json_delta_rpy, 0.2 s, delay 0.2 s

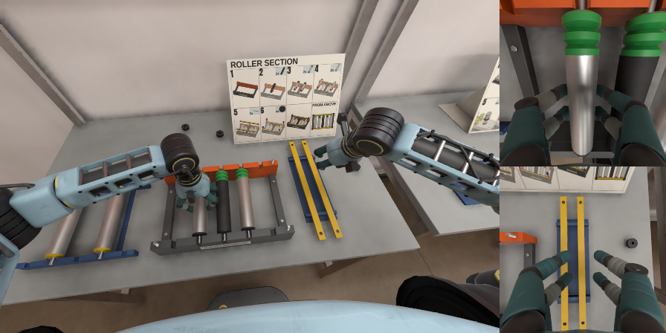R 453 -280 146, 40 -4 -91, 0 -100 5, 30, tips 19 -23 131, 19 23 131, -19 23 131, -19 -23 131. L 401 107 64, -2 0 -100, 0 -100 0, 33, tips 19 23 130, 19 -26 131, -19 -25 131, -19 24 131. Base. Camera 126 -9 611, 58 -6 -81, -11 -99 0

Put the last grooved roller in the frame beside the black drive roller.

{"left": {"position": {"x": 0.2, "y": -0.3, "z": 2.1}, "grip": 0.30, "thumb": {"thumb_x": 0.1, "thumb_y": 25.3, "thumb_z": 9.3}, "index": {"index_x": 0.0, "index_y": -39.2, "index_z": 17.6}, "middle": {"middle_x": 0.0, "middle_y": -39.0, "middle_z": 17.7}, "ring": {"ring_x": 0.0, "ring_y": 37.5, "ring_z": 17.6}}}
